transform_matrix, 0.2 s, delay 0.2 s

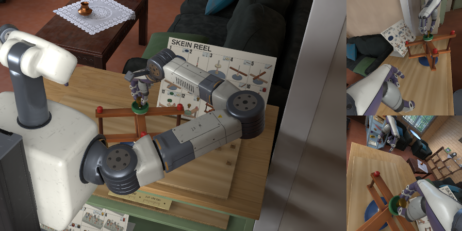R 491 -65 962, 0 0 -100, 57 82 0, 20, tips 15 29 124, 24 64 126, 6 65 125, -10 41 58, -22 41 52. L 456 253 931, -21 -27 -94, -79 62 0, 46, tips 15 -5 125, 15 -89 126, 6 -43 74, -10 -40 66, -21 -39 59. Base. Camera -631 -614 1928, 72 28 -64, 40 -92 6
right matrix: -0.820 0.573 -0.004 0.491 0.573 0.820 -0.002 -0.065 0.002 -0.004 -1.000 0.962; gripper: 0.020; thumb: 0.015 0.029 0.124; index: 0.024 0.064 0.126; middle: 0.006 0.065 0.125; ring: -0.010 0.041 0.058; little: -0.022 0.041 0.052
left matrix: -0.581 -0.785 -0.213 0.456 -0.738 0.619 -0.268 0.253 0.343 0.002 -0.939 0.931; gripper: 0.046; thumb: 0.015 -0.005 0.125; index: 0.015 -0.089 0.126; middle: 0.006 -0.043 0.074; ring: -0.010 -0.040 0.066; little: -0.021 -0.039 0.059
base: 0.000 0.000 0.000

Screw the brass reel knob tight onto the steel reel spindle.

right matrix: -0.189 0.982 -0.006 0.492 0.982 0.189 0.003 -0.065 0.004 -0.005 -1.000 0.961; gripper: 0.005; thumb: 0.016 0.044 0.120; index: 0.022 0.055 0.124; middle: 0.006 0.059 0.123; ring: -0.010 0.042 0.056; little: -0.022 0.041 0.051
left matrix: -0.581 -0.785 -0.214 0.457 -0.738 0.619 -0.267 0.253 0.342 0.002 -0.940 0.930; gripper: 0.045; index: 0.015 -0.088 0.126; ring: -0.010 -0.041 0.065
